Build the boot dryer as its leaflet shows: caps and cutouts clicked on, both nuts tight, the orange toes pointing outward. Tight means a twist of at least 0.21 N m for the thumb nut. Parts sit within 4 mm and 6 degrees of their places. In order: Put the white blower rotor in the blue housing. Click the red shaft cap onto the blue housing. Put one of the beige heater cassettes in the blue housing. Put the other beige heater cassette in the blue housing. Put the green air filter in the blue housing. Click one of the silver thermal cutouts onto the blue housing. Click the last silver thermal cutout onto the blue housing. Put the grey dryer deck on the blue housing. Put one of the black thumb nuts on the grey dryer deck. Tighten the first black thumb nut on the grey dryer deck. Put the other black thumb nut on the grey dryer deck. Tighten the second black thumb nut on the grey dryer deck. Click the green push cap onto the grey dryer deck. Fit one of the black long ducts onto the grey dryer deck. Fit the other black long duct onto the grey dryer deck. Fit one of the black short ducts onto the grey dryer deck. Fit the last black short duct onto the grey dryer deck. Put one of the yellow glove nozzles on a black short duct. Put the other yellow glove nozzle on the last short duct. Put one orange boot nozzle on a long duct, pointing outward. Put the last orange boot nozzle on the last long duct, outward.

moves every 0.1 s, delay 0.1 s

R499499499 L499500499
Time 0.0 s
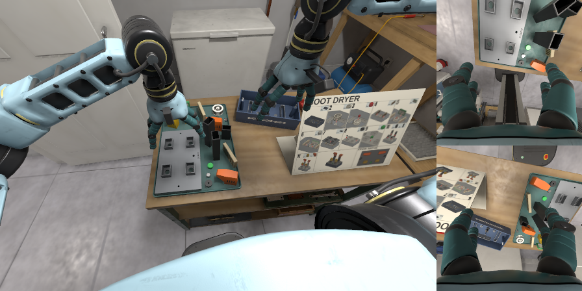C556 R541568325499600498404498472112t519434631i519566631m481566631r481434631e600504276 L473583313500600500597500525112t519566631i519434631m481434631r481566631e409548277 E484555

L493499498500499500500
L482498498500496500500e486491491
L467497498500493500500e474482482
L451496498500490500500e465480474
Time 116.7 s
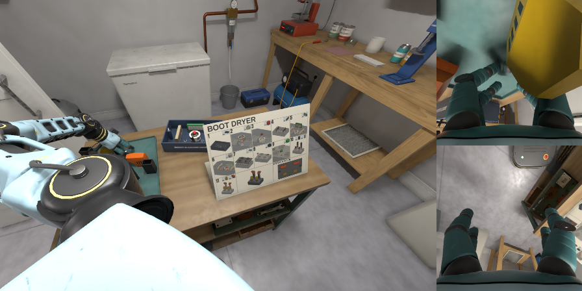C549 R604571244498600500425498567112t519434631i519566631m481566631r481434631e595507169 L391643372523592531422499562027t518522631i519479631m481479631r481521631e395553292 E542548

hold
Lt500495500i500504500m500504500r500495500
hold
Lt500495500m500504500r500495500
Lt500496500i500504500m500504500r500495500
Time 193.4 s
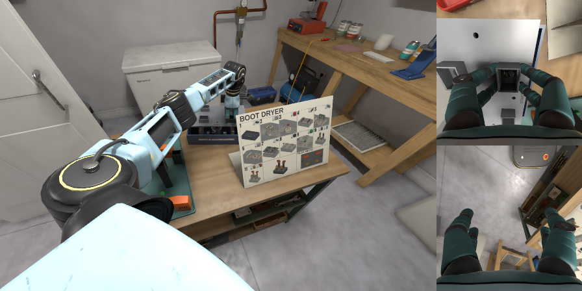C549 R604571244497600500425498567112t519434631i519566631m481566631r481434631e594507168 L514619398498600500498500400028t519521629i519477630m481477630r481521630e471566336 E542548

hold
L499498498
hold
hold
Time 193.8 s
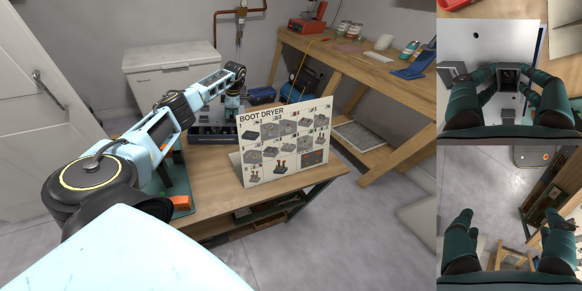C549 R604571244497600500425498567112t519434631i519566631m481566631r481434631e594507168 L514619398498600501498501400028t519521629i519477630m481477630r481521630e470566336 E542548

L499498496
L499499495
L498501492501500501500
L498502489
L498502487
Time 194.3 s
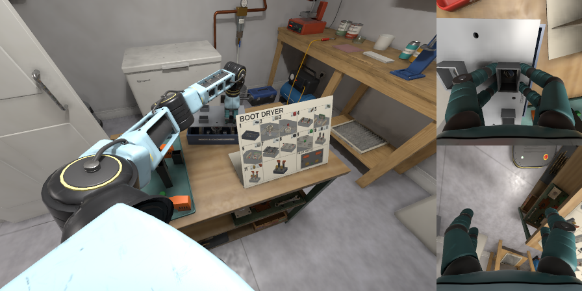C549 R604571244497600500425498567112t519434631i519566631m481566631r481434631e594507168 L514620398498600501498501400028t519521629i519477630m481477630r481521630e469567336 E542548

L498502487501500501500
L498502487
L498503488t500476490m500540476
L498503490
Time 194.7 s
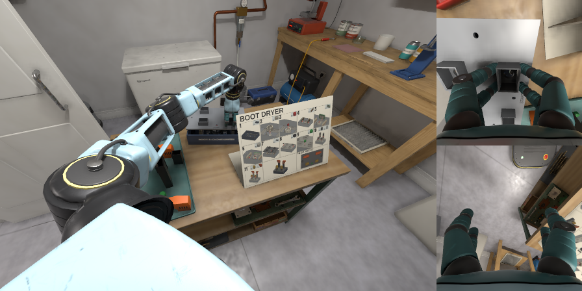C549 R604571244497600500425498567112t519434631i519566631m481566631r481434631e594507168 L514621394497600502498502400028t519521629i519477630m481477630r481521630e464569336 E542548

L498502493
L499501496
hold
hold
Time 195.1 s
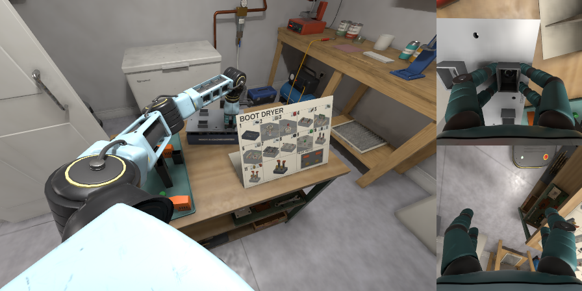C549 R604571244497600500425498567112t519434631i519566631m481566631r481434631e594507168 L513622392497600502498502400028t519521629i519477630m481477630r481521630e462570335 E542548

hold
hold
L500499499501500501500
L501500499
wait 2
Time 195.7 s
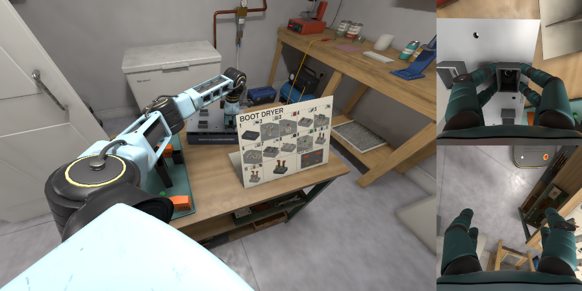C549 R604571244497600500425498567112t519434631i519566631m481566631r481434631e594507168 L514623392497600502498502400028t519521629i519477630m481477630r481521630e462570335 E542548

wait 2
L500499499
L500500499
L500501499
L500501499
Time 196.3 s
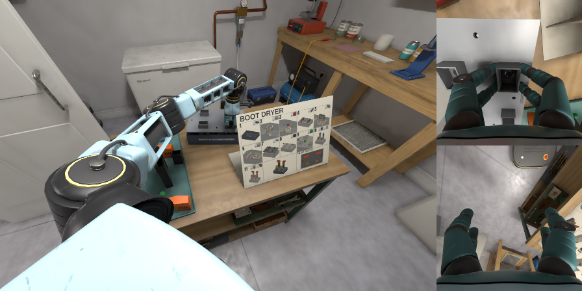C549 R604571244497600500425498567112t519434631i519566631m481566631r481434631e594507168 L514623392497600502498502400028t519521629i519477630m481477630r481521630e463570335 E542548

L500501498
L500502498
L500501498
L500501498
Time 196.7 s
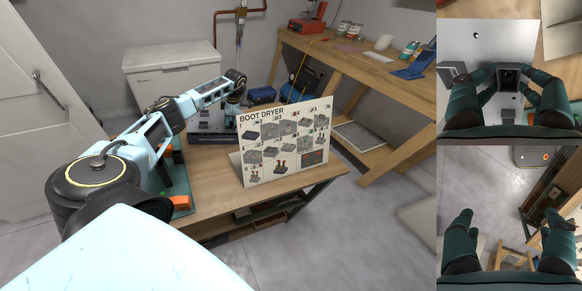C549 R604571244497600500425498567112t519434631i519566631m481566631r481434631e594507168 L514624392496600502498502400028t519521629i519477630m481477630r481521630e463570335 E542548

hold
hold
L500499499
hold
hold
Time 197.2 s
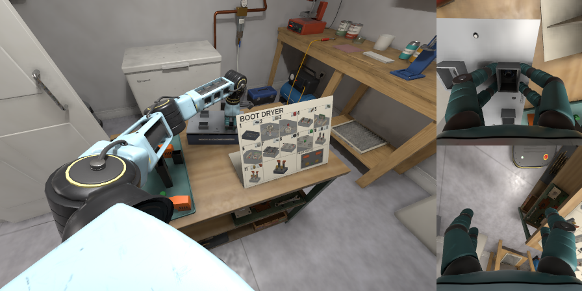C549 R604571244497600500425498567112t519434631i519566631m481566631r481434631e594506168 L514625392496600502498502400028t519521629i519477630m481477630r481521630e463571335 E542548

hold
L500500499
L499502499
L499503499
L499504499
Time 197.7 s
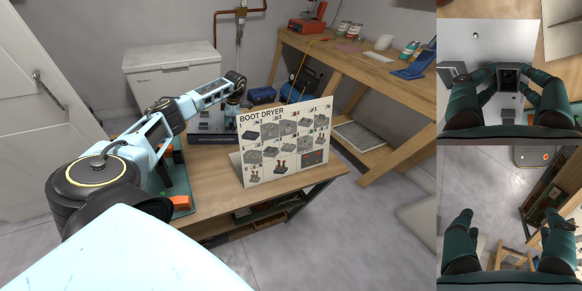C549 R604571244497600500425498567112t519434631i519566631m481566631r481434631e594506168 L514625392497600502498502400028t519521629i519477630m481477630r481521630e463571335 E542548

L499503499
L499503498
L499502498
L499502498
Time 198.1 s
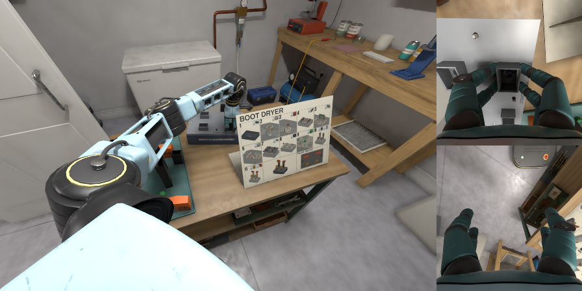C549 R604571244497600500425498567112t519434631i519566631m481566631r481434631e594507168 L514627392497600502498502400028t519521629i519477630m481477630r481521630e463571335 E542548

hold
L499501499
hold
hold
hold
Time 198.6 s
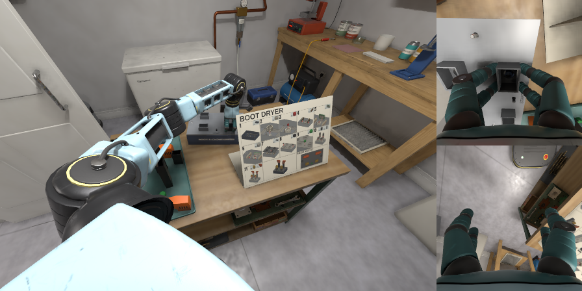C549 R604571244497600500425498567112t519434631i519566631m481566631r481434631e594507168 L514628392497600502498502400028t519521629i519477630m481477630r481521630e463572335 E542548

Lt500482494i500534484m500533484r500468484
Lt500494498i500512496m500512496r500488496
L499500499t500501500i500499500m500499500r500501500
Lt500503500i500497500m500497500r500503500
Lt500505500i500495500m500495500r500505500
Lt500507501i500494500m500494500r500508500
L500500499500500500500t500509502r500509501
Lt500509502m500497501r500506501
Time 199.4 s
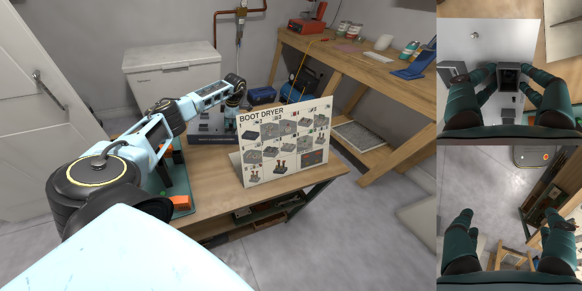C549 R604571244497600500425498567112t519434631i519566631m481566631r481434631e594507168 L514628392496600502498502400037t519525629i519472630m481472630r481526630e463572335 E542548

Lt500509502i500499501r500502501
hold
Lt500506501
hold
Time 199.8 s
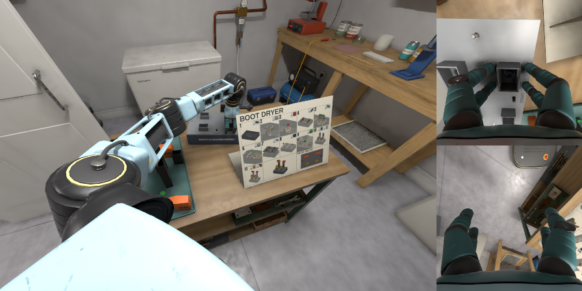C549 R604571244497600500425498567112t519434631i519566631m481566631r481434631e594507169 L514627392497600502498502400046t519532631i519469631m481469631r481532631e463571335 E542548

L499500498
L498494498500500500500t500503501
L498486499499500499500t500502501
L498474499499499498500t500498500
L498467498498497498500t500496500
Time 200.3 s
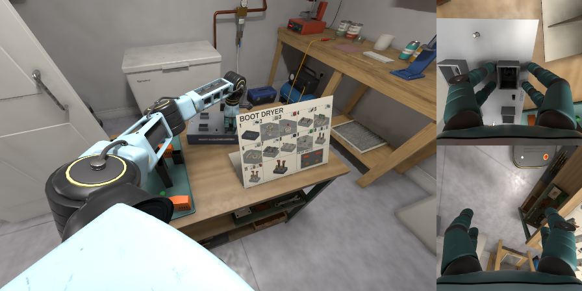C549 R604571244497600500425498567112t519434631i519566631m481566631r481434631e594506168 L514625392497600501499501400051t519536632i519469631m481469631r481531631e463571335 E542548

L493471498498490498500t500496499
L487481498499483499500t500497499
L481490499499477500500
L479495500500474500500t500495500i500505500m500505500r500495500
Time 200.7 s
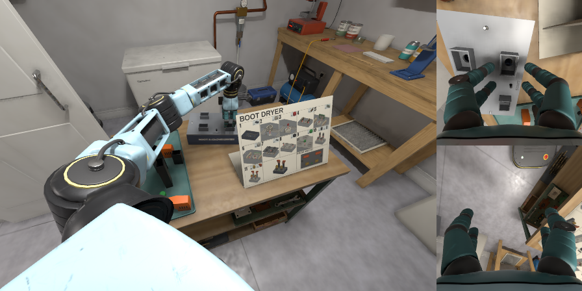C549 R604571244497600500425498567112t519434631i519566631m481566631r481434631e594507168 L511617392499600500510500400046t519532631i519469631m481469631r481531631e460568336 E542548

L478497500500474500500t500495500
L478498499500474500500t500495500m500505500r500495500
L479498498500474500500t500494499i500511498m500510498r500490498
L479499498500474500500t500499500i500502500m500502500r500498500
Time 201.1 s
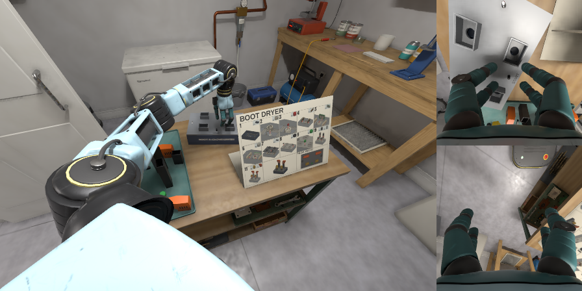C549 R604571244497600500425498567112t519434631i519566631m481566631r481434631e594507168 L505616392499600500537500407037t519526631i519474631m481473631r481526631e455568336 E542548

L479498498500473500500
L478498498500473500500
L478497498500473500500i500497500r500502500
L478497498500473500500
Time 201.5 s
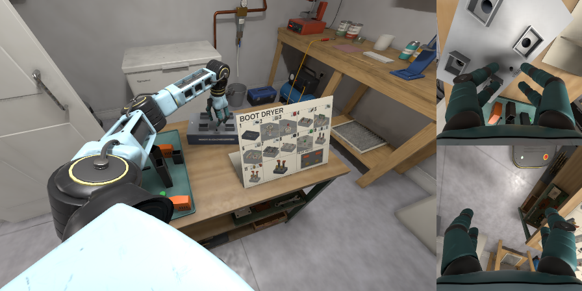C549 R604571244497600500425498567112t519434631i519566631m481566631r481434631e594507168 L499616391499600500562500422034t519526631i519476631m481475631r481524631e449569335 E542548

L478498499499474500500i500499500
L479498499499474500500
L479498499500474500500
L479497498500473500500
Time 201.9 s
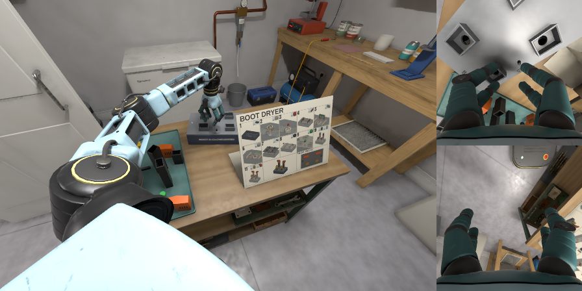C549 R604571244497600500425498567112t519434631i519566631m481566631r481434631e594507168 L492615391500600499582499443035t519526631i519474631m481475631r481525631e444568334 E542548

L479496499500473500500
L479496499500473500500
L479497499500473500500
L479497499500473500500
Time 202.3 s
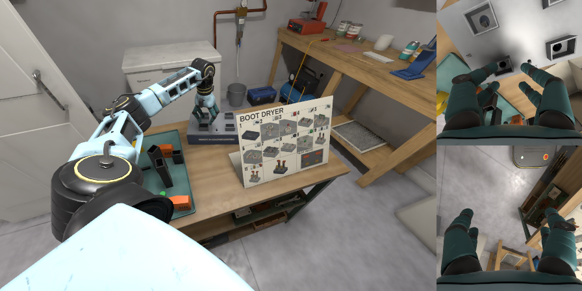C549 R604571244497600500425498567112t519434631i519566631m481566631r481434631e594507168 L486615391500600499595499469035t519526631i519474631m481475631r481525631e439567333 E542548

L480497499500474500500e489501496
L480497499500474500500
L479498498500474501500
L478497498500473501500
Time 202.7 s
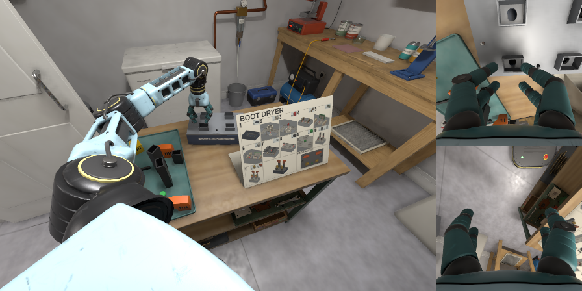C549 R604571244497600500425498567112t519434631i519566631m481566631r481434631e594506168 L480614391501600499600499497035t519526631i519474631m481475631r481525631e434567331 E542548

L478497498500473500500
L479497499500473500500
L479498499500473500500
L479498499500474500500
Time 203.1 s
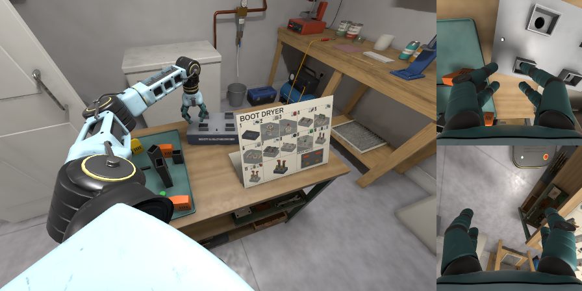C549 R604571244497600500425498567112t519434631i519566631m481566631r481434631e594506168 L473613391501600499596500526035t519526631i519474631m481475631r481525631e430566330 E542548

L479497498500474500500
L480497498500474500500
L479497498500474500500
L479497498500474500500
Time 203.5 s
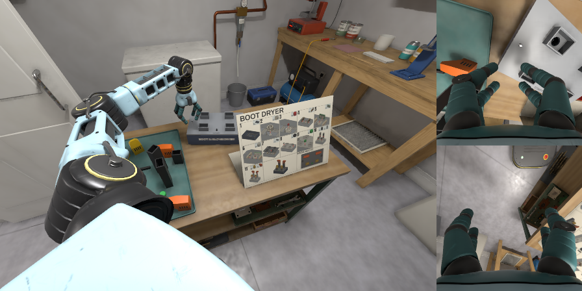C549 R604571244497600500425498567112t519434631i519566631m481566631r481434631e594506168 L467613391501600499585499553035t519526631i519474631m481475631r481525631e425563328 E542548

L478497499500474500500
L479496499500473500500
L479497498500473500500
L478498497499473500500
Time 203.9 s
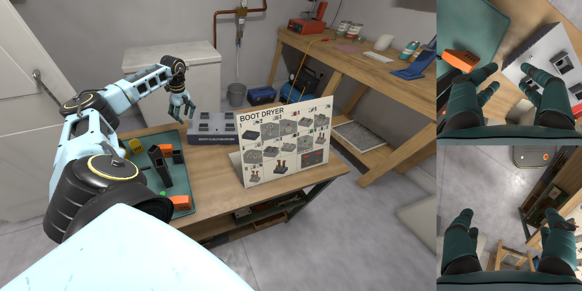C549 R604571244497600500425498567112t519434631i519566631m481566631r481434631e594506168 L461612391501600500567499575035t519526631i519474631m481475631r481525631e422561326 E542548

L478499497499474499500
L478500496499474498500
L478500497500474498500
L479501496500473498500
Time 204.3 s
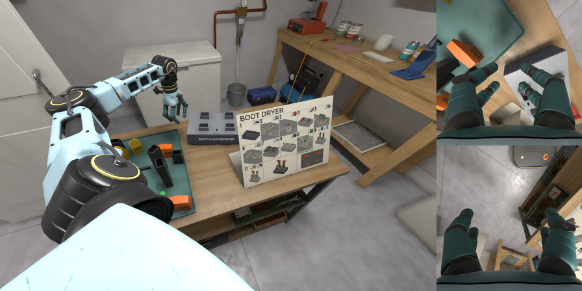C549 R604571244497600500425498567112t519434631i519566631m481566631r481434631e594506168 L454612391503600499543499590035t519526631i519474631m481475631r481525631e418557324 E542548

L479500497499473498500
L479500497499473498500
L479500497499473498500
L480501496500474498500
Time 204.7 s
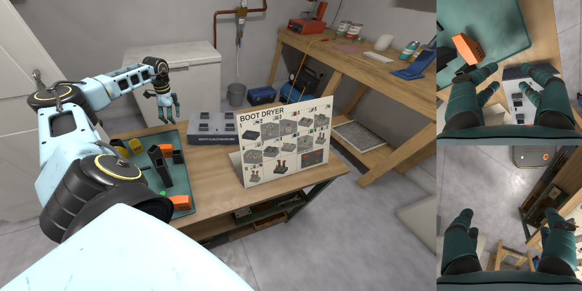C549 R604571244497600500425498567112t519434631i519566631m481566631r481434631e594506169 L449612391505600500518499598035t519526631i519474631m481475631r481525631e415553321 E542548

L480501496500474497500
L479501496500474497500
L478501496501474497500
L478501495501474498500e492486490
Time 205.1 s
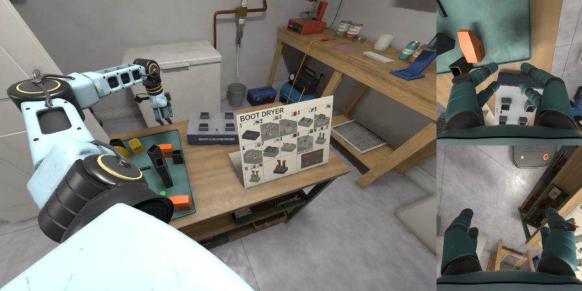C549 R604571244497600500425498567112t519434631i519566631m481566631r481434631e594506169 L441613390508600502486500599035t519526631i519474631m481475631r481525631e412548318 E542548

L478501495501474498500
L478501496501474498500
L478501496501473498500
L478502497501473498500
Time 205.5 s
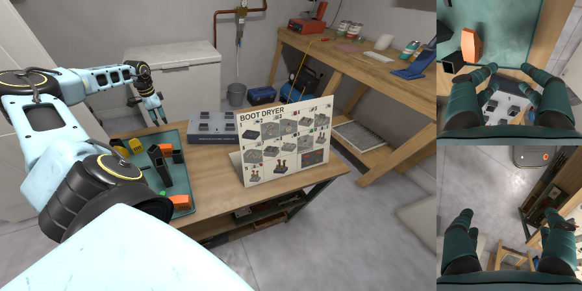C549 R604570244497600500425498567112t519434631i519566631m481566631r481434631e594506169 L435613390509599505462499593035t519526631i519474631m481475631r481525631e409543315 E542548

L479502496501473498500
L479501497501474498500
L480501497502474498500
L479501497502473499500
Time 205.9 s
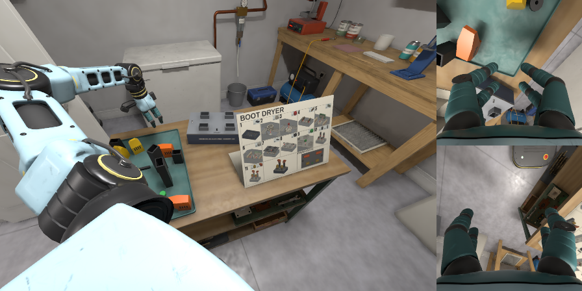C549 R604570244497600500425498567112t519434631i519566631m481566631r481434631e594506169 L428614389510599509434500575035t519526631i519474631m481475631r481525631e408539312 E542548

L479501497502473499500
L478501497502473499500
L479501496502474499500
L479501496503474499500
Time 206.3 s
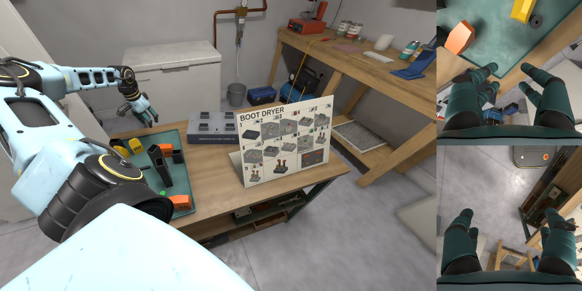C549 R604570244497600500425498567112t519434631i519566631m481566631r481434631e594506169 L421615389508599514415499553035t519526631i519474631m481475631r481525631e407536310 E542548

L479501495503474499500
L479500496502473499500
L480500495502473499500
L480500496502474500500e498494495
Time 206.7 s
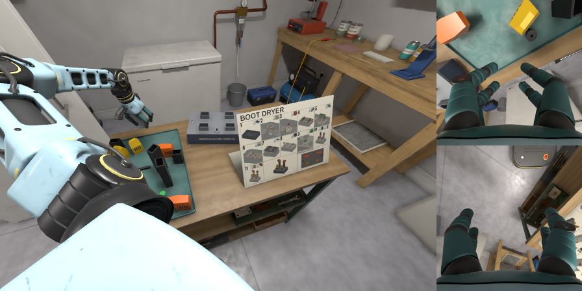C549 R604570244497600500425498567112t519434631i519566631m481566631r481434631e594506169 L414615388504598518404499527035t519526631i519474631m481475631r481525631e406532308 E542548

L480501495503474500500e499494495
L480501496503474501500e500494496
L479501496503474501500
L480501496502474501500
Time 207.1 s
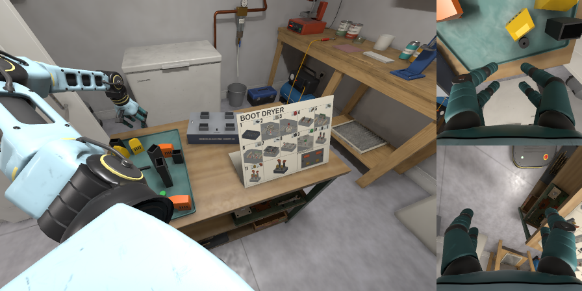C549 R604570244497600500425498567112t519434631i519566631m481566631r481434631e594506169 L408616387500598521400499502035t519526631i519474631m481475631r481525631e406530306 E542548

L479501496502473500500
L480501496502473500500
L481505496503475501500
L483511496503478501500
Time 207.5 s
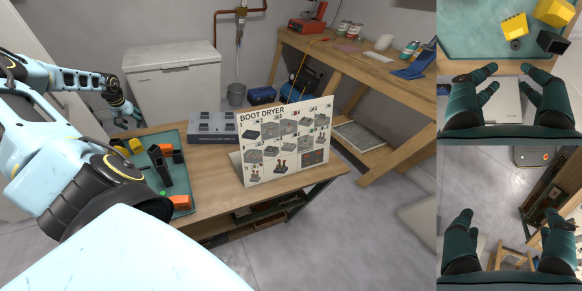C549 R604570244498600500425498567112t519434631i519566631m481566631r481434631e594506169 L401617387492597522405499470035t519526631i519474631m481475631r481525631e407528306 E542548

L486523496502482501500
L490532496502486501500
L494533497502490501500
L497527497
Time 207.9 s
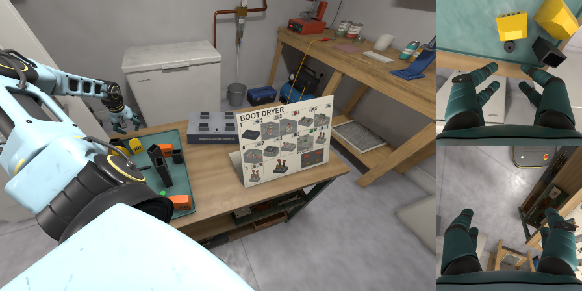C549 R604570244497600500425498567112t519434631i519566631m481566631r481434631e594506169 L396624386487597522412499452035t519526631i519474631m481475631r481525631e408529308 E542548

L498516498501496501500
hold
hold
hold
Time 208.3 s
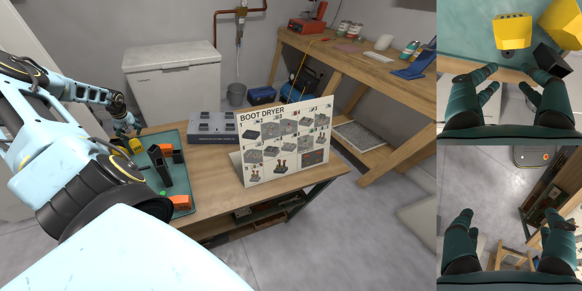C549 R604570244498600500425498567112t519434631i519566631m481566631r481434631e594506169 L396629385485596522415499448035t519526631i519474631m481475631r481525631e409532311 E542548

hold
L500502500500502500500t500499500
L500506501500503499500
L501511501500504499500
L501515501500505499500
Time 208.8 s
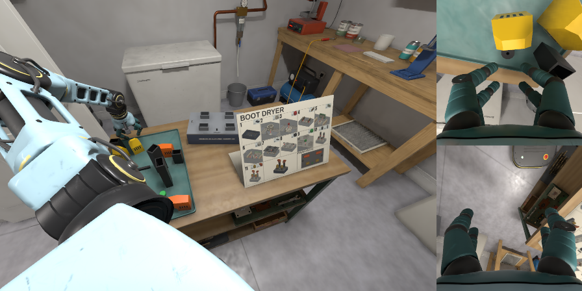C549 R604570244497600500425498567112t519434631i519566631m481566631r481434631e594506169 L396631386486596522414499449034t519525631i519474631m481475631r481525631e409533311 E542548

L500517501500505500500
L500519500
L500520500
L500520499
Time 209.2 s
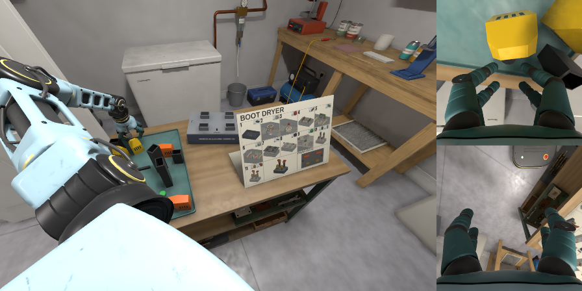C549 R604570244497600500425498567112t519434631i519566631m481566631r481434631e594506169 L396636386487597523411499454034t519525631i519474631m481475631r481525631e409537312 E542548

L500516499
L500512499
hold
hold
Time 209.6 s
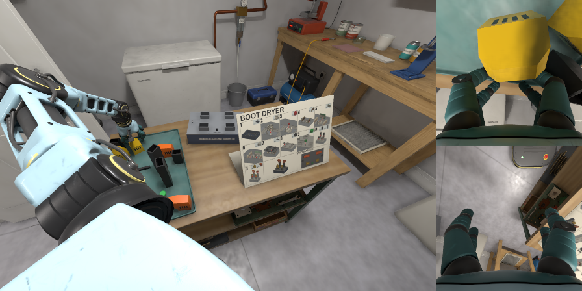C549 R604570244497600500425498567112t519434631i519566631m481566631r481434631e594506169 L396642387487597523411499454034t519525631i519474631m481475631r481525631e409541314 E542548

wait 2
L501500498
hold
L501500498
hold
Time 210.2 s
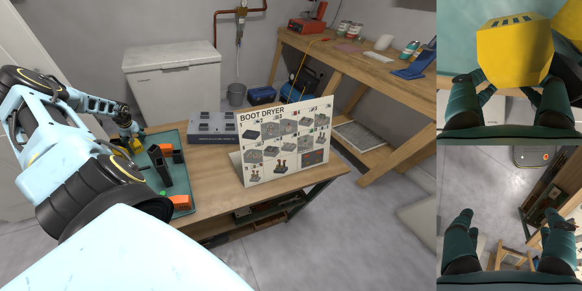C549 R604570244497600500425498567112t519434631i519566631m481566631r481434631e594506169 L396642386487596523411499454034t519525631i519474631m481475631r481525631e409541314 E542548

hold
Lt500495500i500505500m500506500r500495500
hold
Lt500495500i500505500
Lt500496500i500505500m500504500r500495500
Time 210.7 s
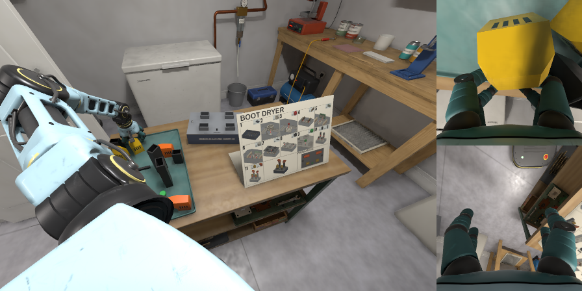C549 R604570244497600500425498567112t519434631i519566631m481566631r481434631e594506169 L396642386487596523411499454026t519521631i519478631m481479631r481522631e409541314 E542548

Lt500498499i500504499m500504499r500497499
Lt500495498i500509497m500509497r500492498
Lt500493498i500512496m500511496r500490497
Lt500493498r500492497
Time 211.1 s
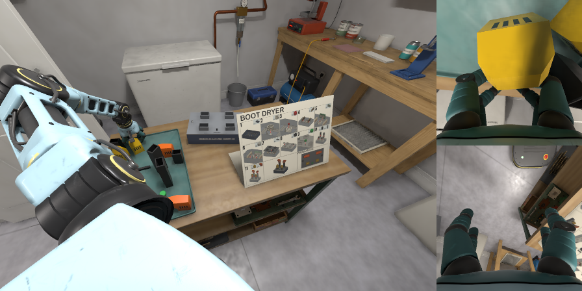C549 R604570244497600500425498567112t519434631i519566631m481566631r481434631e594506169 L396642386487596523411499454023t519519631i519480631m481485630r481516630e409541314 E542548

Lt500492498i500512496m500506498r500494498
hold
hold
L500496499
L500492499
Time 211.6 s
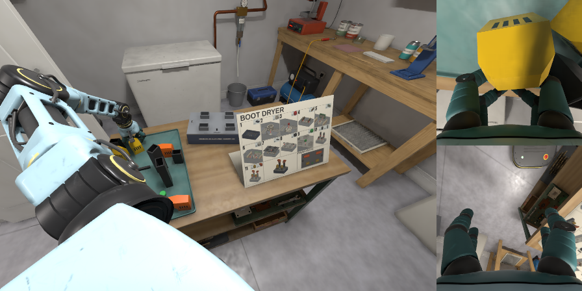C549 R604570244497600500425498567112t519434631i519566631m481566631r481434631e594506169 L396642386487596523411499454022t519519631i519480631m481493627r481509628e409541314 E542548

L502483500
L505475502t500494498i500511497m500499501r500501501
L509465504i500510497
L513459506e498482491
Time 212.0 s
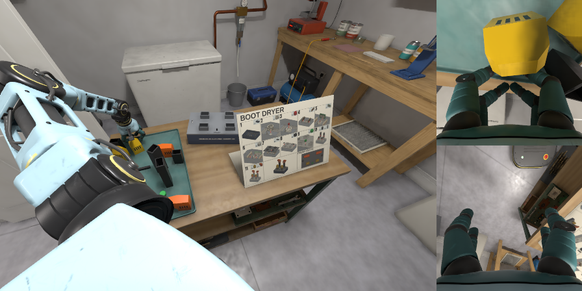C549 R604570244498600500425498567112t519434631i519566631m481566631r481434631e594506169 L397639387487596523411499454022t519519631i519480631m481493627r481509628e409539313 E542548

L520461508m500499500r500501500
L524468508m500499500r500501500
L520480506i500509497m500498500r500502500
Lm500499500r500501500
